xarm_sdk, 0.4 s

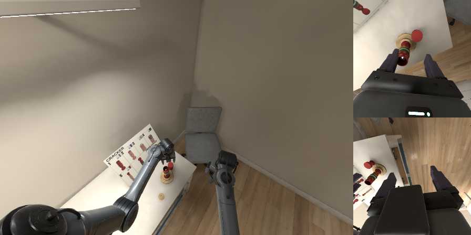R 541 21 320, 0 0 -100, 0 -100 0, 94. L 480 327 198, -1 -1 -100, 76 -65 0, 68. Base. Camera 224 50 1027, 55 43 -71, 62 -78 0
right.set_servo_cartesian([541.0, 20.7, 319.5, 180.0, 0.0, 0.0])
right.set_gripper_position(850)
left.set_servo_cartesian([479.5, 327.5, 197.9, -179.8, 0.7, 49.2])
left.set_gripper_position(614)
base.move(0.0, 0.0, 0.0)

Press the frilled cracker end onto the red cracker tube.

right.set_servo_cartesian([540.9, 20.9, 319.5, 180.0, 0.0, 0.0])
left.set_servo_cartesian([509.9, 340.3, 179.4, -180.1, 2.8, 34.5])
